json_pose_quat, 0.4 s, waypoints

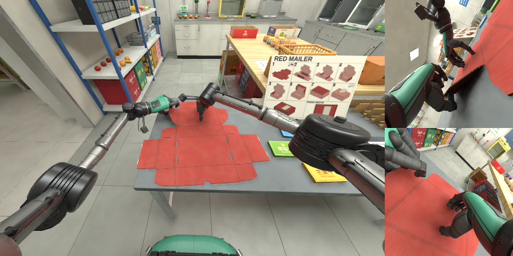R 693 -22 19, 4 1 -100, 99 9 4, 56, tips 15 11 124, 21 82 125, 4 82 125, -12 83 122, -28 85 110. L 712 118 34, 59 -44 -68, -12 78 -61, 21, tips 16 -21 107, 17 -71 107, 7 -43 74, -10 -41 66, -21 -39 59. Base. Head 2 36. Camera 164 2 462, 69 2 -72, 3 -100 -1
{"right": {"position": [0.693, -0.022, 0.019], "rotation": [0.012, 0.673, 0.739, 0.017], "gripper": 0.056, "thumb": [0.015, 0.011, 0.124], "index": [0.021, 0.082, 0.125], "middle": [0.004, 0.082, 0.125], "ring": [-0.012, 0.083, 0.122], "little": [-0.028, 0.085, 0.110]}, "left": {"position": [0.712, 0.118, 0.034], "rotation": [0.276, -0.158, 0.902, -0.291], "gripper": 0.021, "thumb": [0.016, -0.021, 0.107], "index": [0.017, -0.071, 0.107], "middle": [0.007, -0.043, 0.074], "ring": [-0.010, -0.041, 0.066], "little": [-0.021, -0.039, 0.059]}, "base": [0.000, 0.000, 0.000], "head": [0.028, 0.624]}

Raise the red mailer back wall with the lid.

{"right": {"position": [0.693, -0.022, 0.004], "rotation": [0.020, 0.671, 0.741, 0.020], "thumb": [0.020, 0.012, 0.125]}, "left": {"position": [0.711, 0.126, 0.026], "rotation": [0.283, -0.175, 0.899, -0.286], "gripper": 0.022, "thumb": [0.016, -0.018, 0.107], "index": [0.018, -0.063, 0.107], "middle": [0.007, -0.043, 0.073], "ring": [-0.010, -0.041, 0.065], "little": [-0.022, -0.039, 0.060]}, "base": [0.000, -0.001, 0.000]}
